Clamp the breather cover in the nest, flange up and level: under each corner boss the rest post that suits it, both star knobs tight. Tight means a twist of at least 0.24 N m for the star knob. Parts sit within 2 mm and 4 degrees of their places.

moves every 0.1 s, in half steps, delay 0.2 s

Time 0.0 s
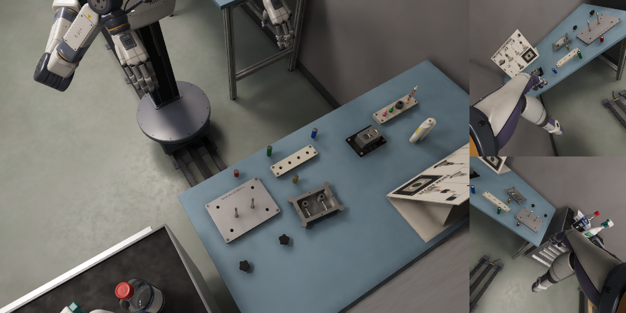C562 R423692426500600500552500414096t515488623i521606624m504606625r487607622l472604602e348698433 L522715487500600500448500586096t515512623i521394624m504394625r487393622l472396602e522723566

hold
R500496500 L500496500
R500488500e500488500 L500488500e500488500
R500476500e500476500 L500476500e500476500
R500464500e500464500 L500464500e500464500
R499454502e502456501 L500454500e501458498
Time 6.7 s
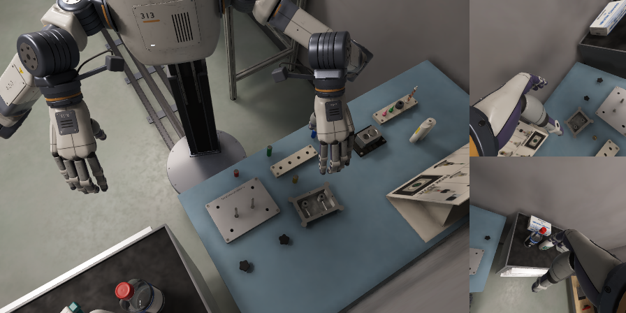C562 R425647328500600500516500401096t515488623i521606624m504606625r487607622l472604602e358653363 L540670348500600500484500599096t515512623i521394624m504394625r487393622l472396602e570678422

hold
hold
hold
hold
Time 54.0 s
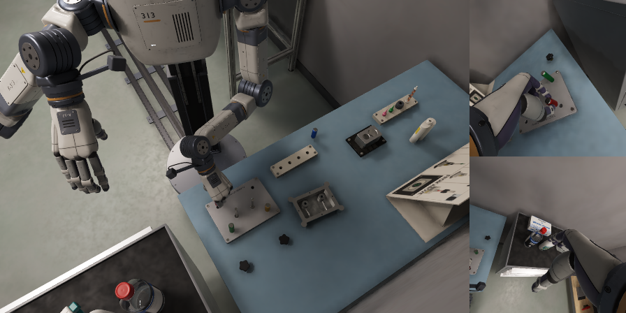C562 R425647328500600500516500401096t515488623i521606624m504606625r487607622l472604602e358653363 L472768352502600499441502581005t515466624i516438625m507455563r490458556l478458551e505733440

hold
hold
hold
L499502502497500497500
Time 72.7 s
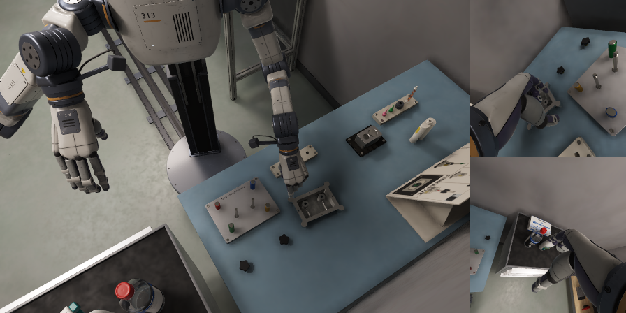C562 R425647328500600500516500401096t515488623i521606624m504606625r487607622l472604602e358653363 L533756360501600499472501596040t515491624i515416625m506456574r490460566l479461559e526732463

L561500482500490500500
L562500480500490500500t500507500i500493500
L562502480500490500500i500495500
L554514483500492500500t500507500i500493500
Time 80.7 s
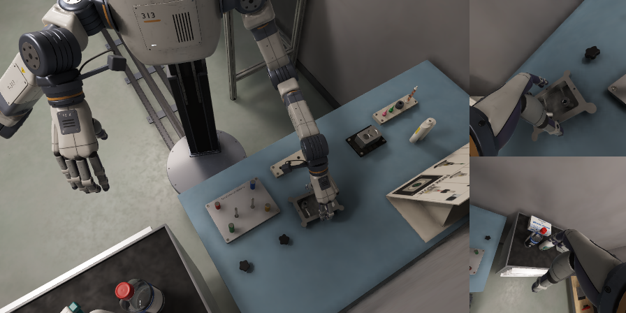C562 R425647328500600500516500401096t515488623i521606624m504606625r487607622l472604602e358653363 L556775353501600500461500592096t515512623i524395624m506394625r490460566l479461559e529730456

L500508500
L500506500
hold
hold
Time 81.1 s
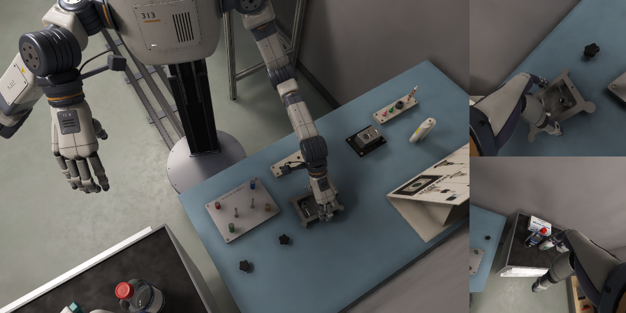C562 R425647328500600500516500401096t515488623i521606624m504606625r487607622l472604602e358653363 L556777353501600500461500592096t515512623i524395624m506394625r490460566l479461559e529730456

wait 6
Lt500498501i500501501m500502501
hold
Lt500496501i500503501m500504500
Lm500503500
Lt500495501i500507501m500504500
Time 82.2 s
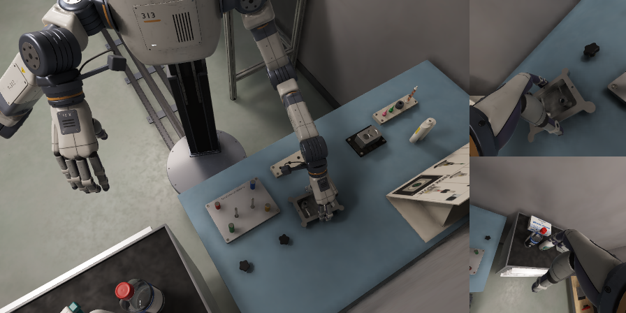C562 R425647328500600500516500401096t515488623i521606624m504606625r487607622l472604602e358653363 L556777353501600500461501592096t515511623i523396625m506395626r490460566l479461559e529730456

Lt500494501i500505500m500505500
Lt500499501i500499500m500505500
Li500498500m501500500
Lt500487504i500508502m500505501r500500499
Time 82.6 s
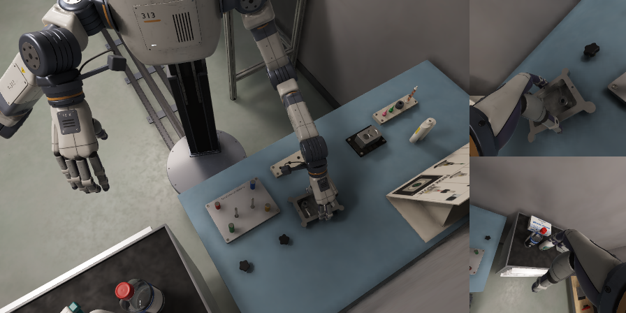C562 R425647328500600500516500401096t515488623i521606624m504606625r487607622l472604602e358653363 L556777353501600500461500592094t515508624i524400625m506400625r490460566l479461559e529730456

Lt501471503i499517502m500513500r500500497l500500498
Lt501459501i499521502m499521499
Lr500500497l501500497
Lt501460501i499519502r500500497
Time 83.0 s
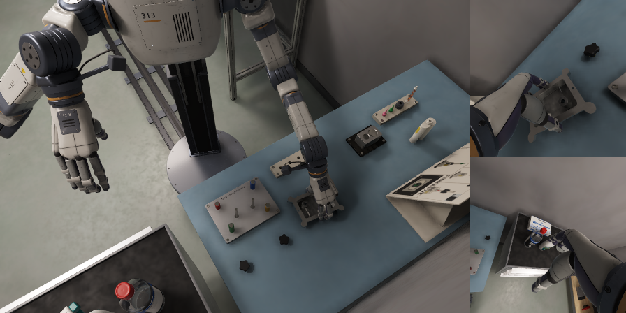C562 R425647328500600500516500401096t515488623i521606624m504606625r487607622l472604602e358653363 L556777353501600500461501592090t515506625i524400626m507401626r490460564l479461558e529730456

Ll501499497
Lr500500497
hold
L500498500r500499497l500500498
L500494500
L500490500
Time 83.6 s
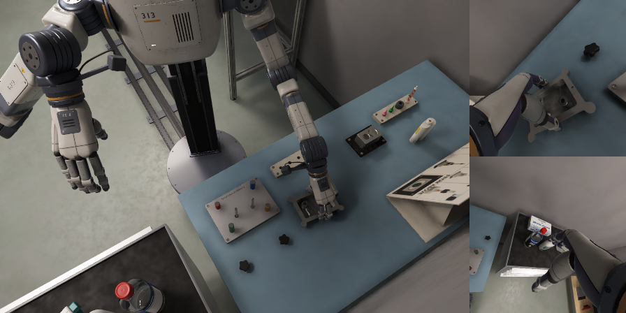C562 R425647328500600500516500401096t515488623i521606624m504606625r487607622l472604602e358653363 L556777353501600500461500592089t514505625i523401626m506401625r490460560l479460554e529730456

L500484500r500499498l500499499
L501480498
L501480498
L500480500m500520499r500499499l500499499
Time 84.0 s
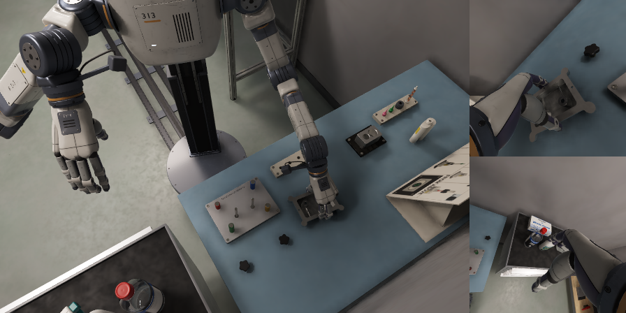C562 R426647328500600500516500401096t515488623i521606624m504606625r487607622l472604602e358653363 L556775353501600500461500592089t515505625i523401626m506401626r490459557l479460552e529730456

L500484500
L499492502t502464499i499519501r500499499
L499502502t502477490i499525495m500518497r499499499
Lt503473484i499530491m499527493
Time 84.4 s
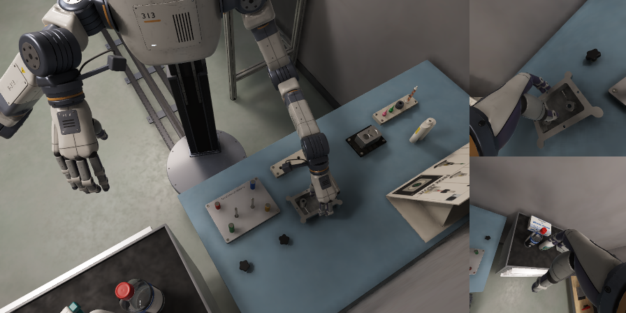C562 R425647328500600500516500401096t515488623i521606624m504606625r487607622l472604602e358653363 L556772353501600500461501592036t516470627i523418628m506420625r490458556l478459551e530730456

L500502500t499499500i501488498m500503501r500502510l501502509
Lt498514506i502487502m500499503
Lt498516507i501498502m501497504
Lt499503502i500504500m500503501l500500502
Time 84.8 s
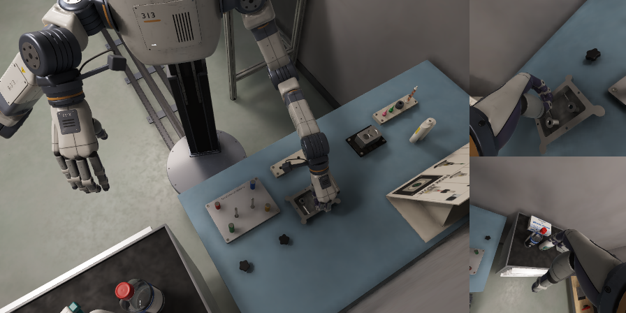C562 R425647328500600500516500401096t515488623i521606624m504606625r487607622l472604602e358653363 L556772353501600500461501592005t516453620i523430625m506436623r490459561l479460555e530730456

Li500506500m500504500
Lt500496500i500505500m500505500
Lt500496500i500505500
Li500506500m500505500
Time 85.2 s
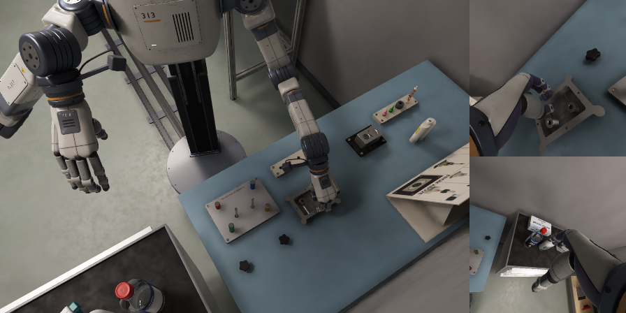C562 R425647328500600500516500401096t515488623i521606624m504606625r487607622l472604602e358653363 L556772353501600500461501592013t515461624i524431625m506436625r490460566l479461560e530730456

Lt500497500i500505500m500505500
Li500505500m500505500
L500498500i500506500m500505500
L500492500i500506500m500505500
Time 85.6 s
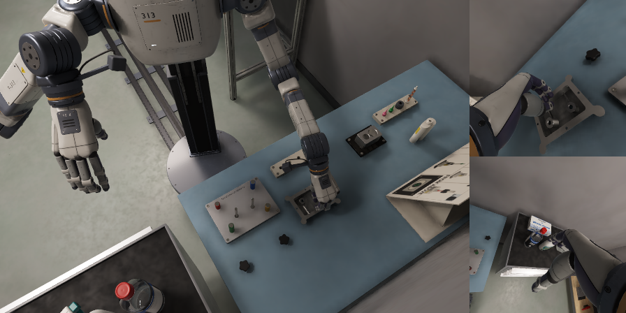C562 R425647328500600500516500401096t515488623i521606624m504606625r487607622l472604602e358653363 L556772353501600500461501592003t515458624i524438626m506443625r490460566l479461560e530730456

L497486501500498500500i500506500m500505500
L495482506500496500500i500506500
L491482511500494500500t500509500i500495500m500492500
L484488517500490500500t500513500i500489500m500487500
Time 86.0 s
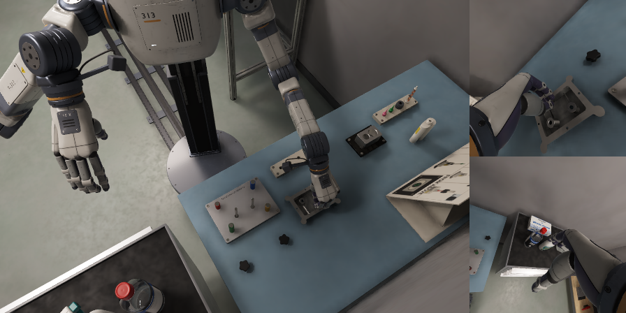C562 R425647328500600500516500401096t515488623i521606624m504606625r487607622l472604602e358653363 L555770353501600500460501592000t515458625i524445626m506448626r490460566l479461560e530730456

L480496520500488500500t500506500i500495500m500494500
L483498519500488500500t500513500i500488500m500488500
L487498514500490500500t500505500i500496500m500495500
L491500511t500517500i500484500m500484500
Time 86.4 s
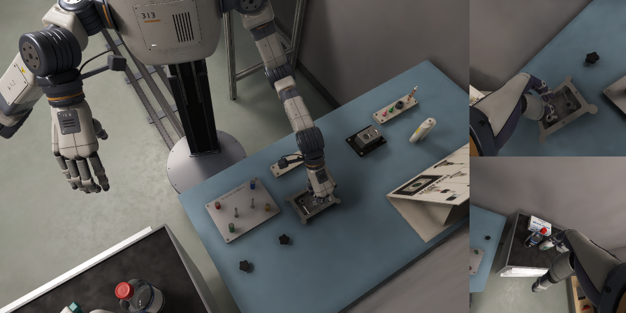C562 R425647328500600500516500401096t515488623i521606624m504606625r487607622l472604602e358653363 L552768357501600500453501588014t515467625i524439626m506439626r490460566l479461560e525732459

L494500508502496501500t500524500i500476500m500476500
Lt500522500
hold
Li500496499
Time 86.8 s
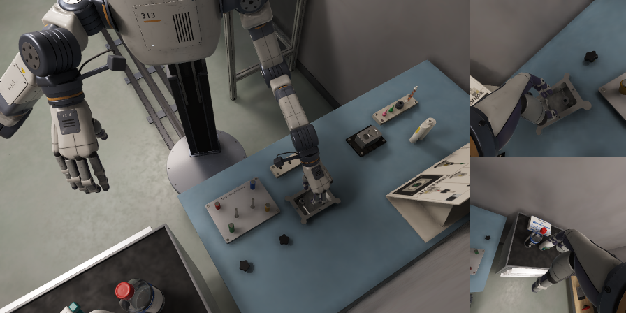C562 R425647328500600500516500401096t515488623i521606624m504606625r487607622l472604602e358653363 L550768359501600500449500586056t515488625i524417626m506417626r490460566l479461560e523732460

hold
Lt500501500i500499500
Lt500506499i500492498m500496499r500500502
Lt499519496i499479493m499485496r499497518l500501508
Lt499530490i498470488m499472490r497471544l498492531
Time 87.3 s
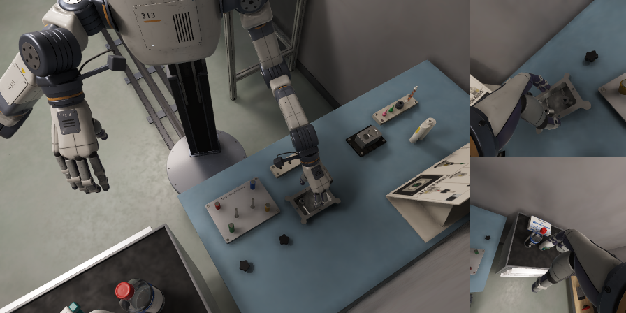C562 R425647328500600500516500401096t515488623i521606624m504606625r487607622l472604602e358653363 L551768359501600500449500586073t515497625i524409626m506409626r490460566l479461560e524732460

Lt500531485i497472486m498470487r496434544l494456544
Lt499522486i498480487m498475486r497419521l488420521
Lt500511490m499486491r501440498l492423493
Lt501504495l496458482
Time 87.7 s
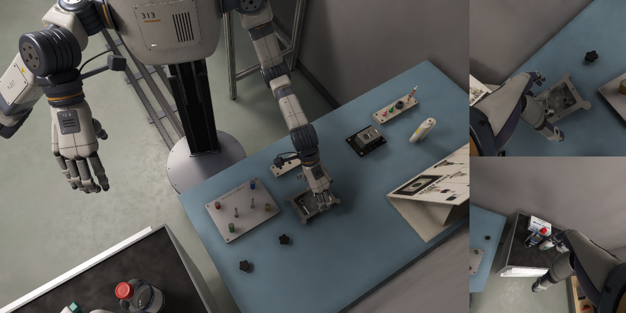C562 R425647328500600500516500401096t515488623i521606624m504606625r487607622l472604602e358653363 L551768359501600500449500586096t515529614i522377613m505380615r487418615l475439602e524732460

Lr501487493l502489490
Lt501496504i500504504m500504504r500499501l502500500
L498502499i500505505
L497506501t500492507i500510509m500510509r500509508l501504504
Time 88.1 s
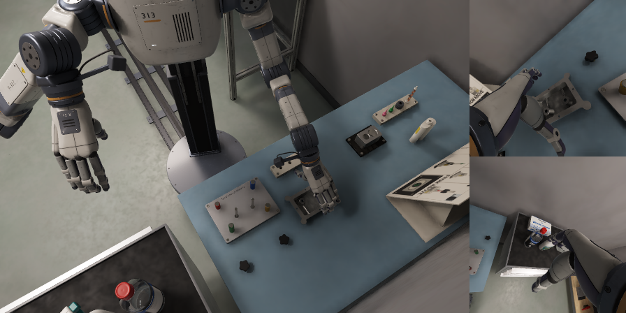C562 R425647328500600500516500401096t515488623i521606624m504606625r487607622l472604602e358653363 L551768359501600500449500586096t515536607i521371607m504370608r488372606l470379588e524732460

L499508502i500501501m500501501r500504504l501503503
L500508500t500488507i500505502m500504501r500504503l501503503
L500508500t500499500i500504502m500504502r500502501l501502502
L500508500t500500499i500504504
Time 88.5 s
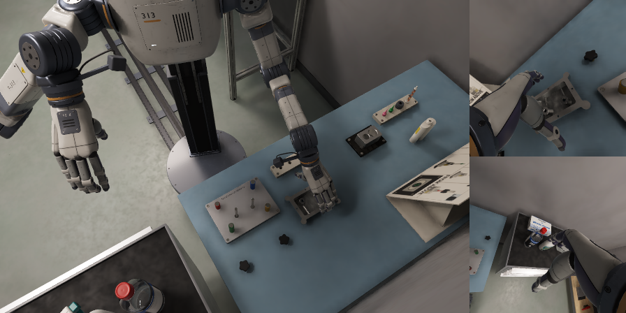C562 R425647328500600500516500401096t515488623i521606624m504606625r487607622l472604602e358653363 L550769359501600500449500586096t515528614i521377613m504377615r488379612l471382591e523732460

Lt500502499i500502502r500501501
Li500501501
Lt500500501
Lt500499500
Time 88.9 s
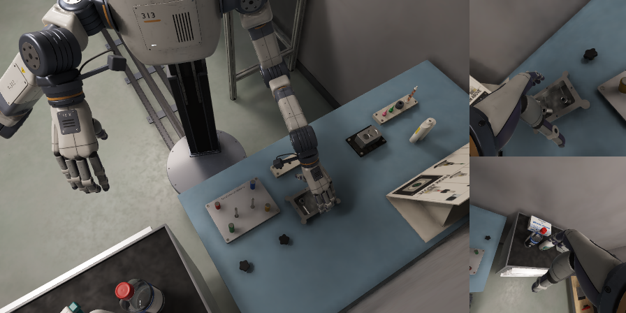C562 R425647328500600500516500401096t515488623i521606624m504606625r487607622l472604602e358653363 L550770359500600500449500586096t515526615i521381616m504381617r488380613l472384593e523733461

L500502500t500495502i500505502m500502501
L500510500t500499500i500500501m500499500
L500518500i500499500m500499500
L500524500t500502499
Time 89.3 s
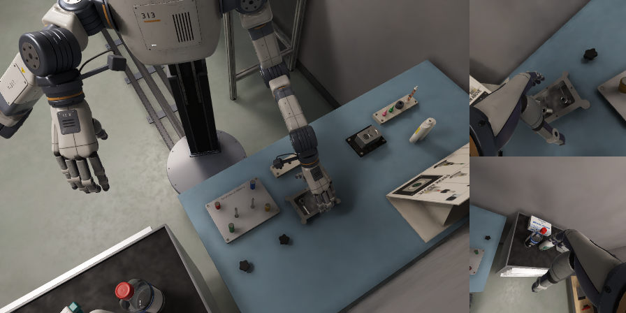C562 R425647328500600500516500401096t515488623i521606624m504606625r487607622l472604602e358653363 L550770359501600500449500586096t515523616i521384617m504382618r488380614l472384593e523733461

L500526500
L500524500
L500524500
L500520500
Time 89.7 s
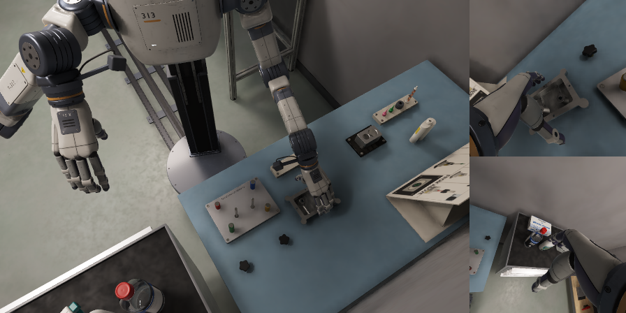C562 R425647328500600500516500401096t515488623i521606624m504606625r487607622l472604602e358653363 L550775359500600500449500586096t515524616i521382617m504381618r488380614l472384593e522733461

L499516502
L499508502
L498504504
L498500504
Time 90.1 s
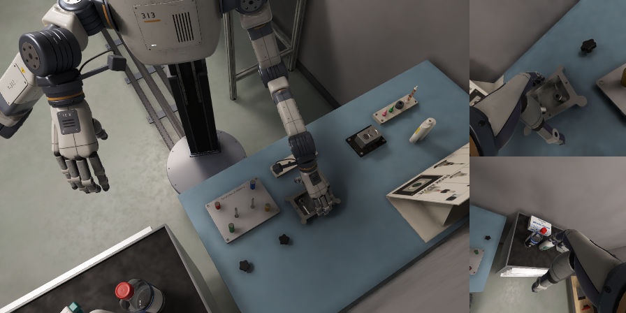C562 R425647328500600500516500401096t515488623i521606624m504606625r487607622l472604602e358653363 L550779359501600500449500586096t515524616i521382617m504381618r488380614l472384593e521733461

hold
L499500502
hold
hold
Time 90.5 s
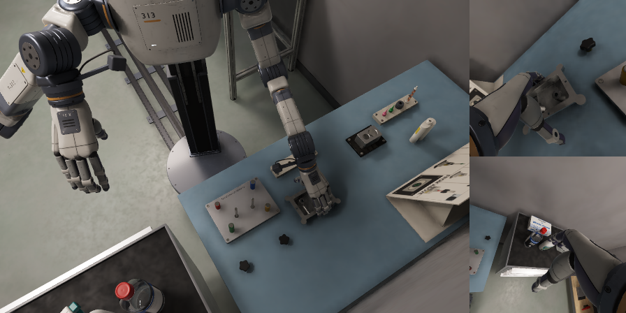C562 R425647328500600500516500401096t515488623i521606624m504606625r487607622l472604602e358653363 L550779359501600500449500586096t515524616i521381616m504381618r488380614l472384593e521733462

Li500502501m500501501r500501501l500502501
Lt500491506m500511507r500511507l500511508
Lt500492505i500504502m500501500r500506504l500505504
Lt500485505i500510504m500503499
Lt501473505i500516505m500504498r500504501
Lt501462504i499522507m500511503r500507502l500502501
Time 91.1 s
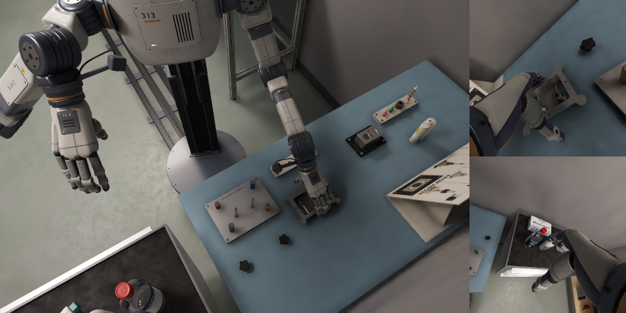C562 R425647328500600500516500401096t515488623i521606624m504606625r487607622l472604602e358653363 L550779359501600500449500586096t515518620i521384618m504385620r488386618l472391599e521733462

Lt501469502i499519505m500509503
Lt501478500i499515504m500507503l500503502
Lt501478499i500518504m500505502l500502502
Li500519504r500502501l500502502
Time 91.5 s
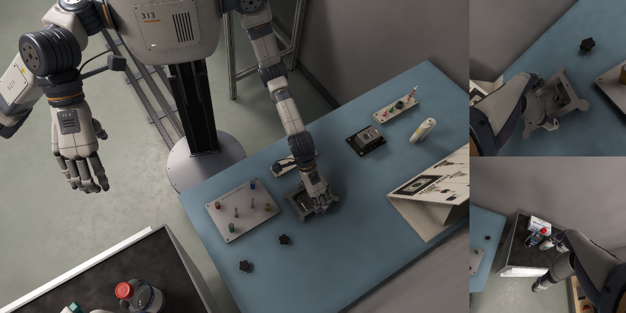C562 R425647329500600500516500401096t515488623i521606624m504606625r487607622l472604602e358653363 L550779360501600500449500586087t515495625i521394622m504393621r488392619l472392599e521733462

L501500498500500500500t501477499m500505501l500502502
Li499519504
Lt501476499m500505501r500501502l500502501
Lt501475499i499519504
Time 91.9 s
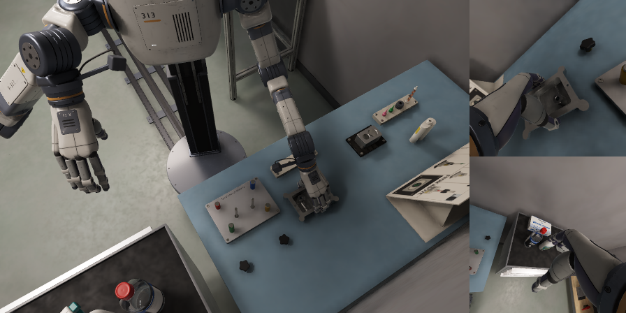C562 R425647328500600500516500401096t515488623i521606624m504606625r487607622l472604602e358653363 L550779359501600500449501586087t515496625i521394622m504395623r488392620l472394601e521733462

Li499520504r500504501
Lt502465500i499529507m500514503r500507502l500504502
hold
Lt503460497i500531504m500515502l499505502
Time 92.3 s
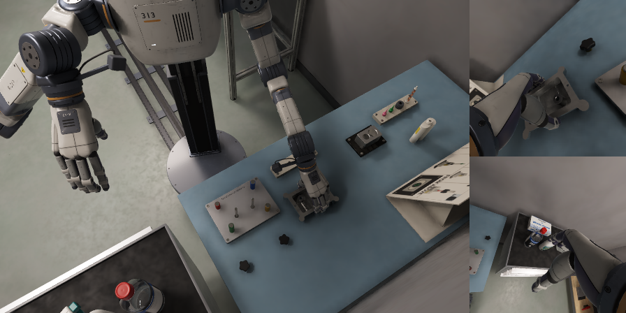C562 R425647329500600500516500401096t515488623i521606624m504606625r487607622l472604602e358653363 L550779359501600500449501586087t515497625i521394623m504396623r488394621l473400604e521733462

Lt503457496m500512500r500503501
hold
Lt502458497i499529503m500512500r500502500
hold
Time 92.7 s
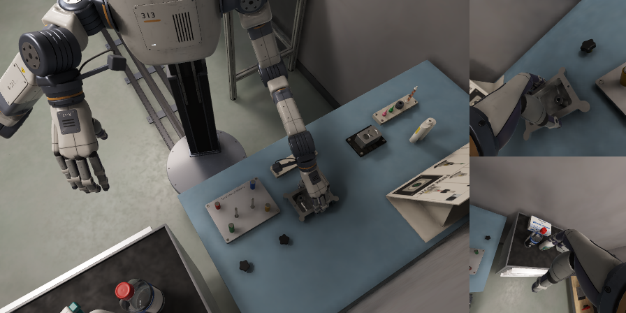C562 R425647328500600500516500401096t515488623i521606624m504606625r487607622l472604602e358653363 L550779359501600500449501586088t515499626i521396624m504397625r488395622l473408608e521733462

hold
L499502502
Lr500504501
L499498502
L499496502
L499494502
L500492500
hold
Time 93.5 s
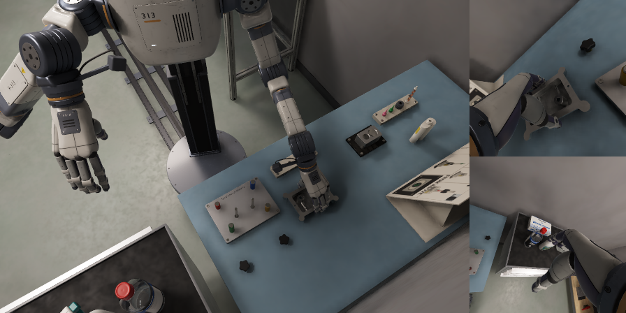C562 R425647328500600500516500401096t515488623i521606624m504606625r487607622l472604602e358653363 L550778360500600500449500586088t516499626i521396624m504398625r488395622l473408608e521733462

L501492498
hold
hold
hold
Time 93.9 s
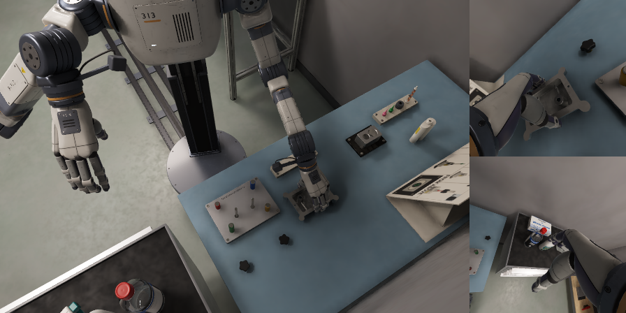C562 R425647328500600500516500401096t515488623i521606624m504606625r487607622l472604602e358653363 L550778359500600500449500586088t516500626i521396624m504398625r488395622l473408608e522733462

L498492499
L498486499
L497480501
L499474502500502500500
